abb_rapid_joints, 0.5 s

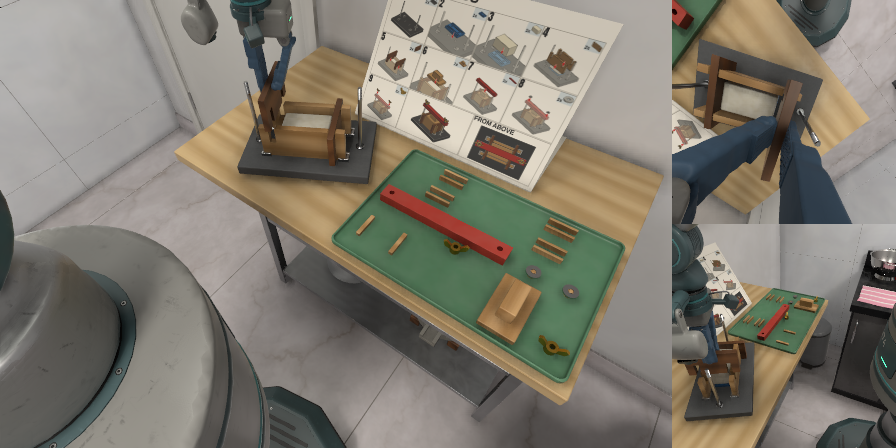R joints -13 47 99 2 34 -5, 586 129 967, -1 2 -100, -28 96 2, 11. Torso joints 334. Camera 47 -293 1412, 53 29 -80, 43 -90 -5
MoveAbsJ [-12.7,47.4,98.7,1.6,33.9,-5.0], vmax, fine, tool0;
g_MoveTo 10.8;
Set_torso [333.7];

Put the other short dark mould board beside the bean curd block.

MoveAbsJ [-12.6,48.3,99.0,1.7,32.5,-5.1], vmax, fine, tool0;
g_MoveTo 0.0;
